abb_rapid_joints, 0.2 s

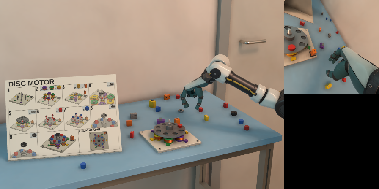R joints 42 20 77 11 -79 9, 628 -405 83, 2 0 -100, 97 -26 2, 32, tips 15 24 125, 24 71 125, 6 70 126, -10 40 66, -22 39 60. Torso joints 301. Base. Camera 484 1335 781, 19 -92 -35, -98 -20 -1
MoveAbsJ [42.2,20.2,77.4,11.3,-78.7,9.1], vmax, fine, tool0;
g_MoveTo 31.7;
Set_thumb [15.1,23.6,124.5];
Set_index [24.0,70.6,125.4];
Set_middle [6.3,70.0,125.8];
Set_ring [-10.3,40.2,65.7];
Set_little [-21.6,39.1,59.7];
Set_torso [301.3];
Set_base [0.0,0.0,0.0];

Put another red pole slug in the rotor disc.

MoveAbsJ [42.2,27.0,74.3,18.6,-76.5,6.7], vmax, fine, tool0;
g_MoveTo 31.9;
Set_thumb [15.2,23.5,124.5];
Set_index [24.0,70.7,125.4];
Set_middle [6.2,70.1,125.7];
Set_ring [-10.4,40.1,65.8];
Set_little [-21.5,39.6,59.6];
Set_base [-0.2,0.1,0.0];
